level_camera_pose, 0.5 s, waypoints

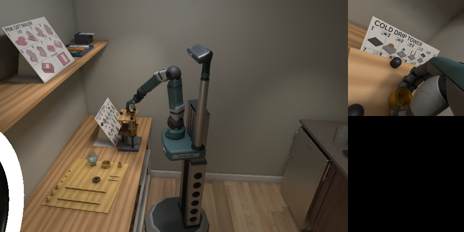R -299 942 1816, 1 100 -1, -78 1 62, 32, tips 16 23 124, 24 69 125, 6 70 125. Base. Camera 1252, 2 47 88, 100 -4 0
R425736704501600499422501562032t500500500i500500500m500500500 B500500500

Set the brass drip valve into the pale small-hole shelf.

R425736704501600499422501562053t500490500i500512500m500510500
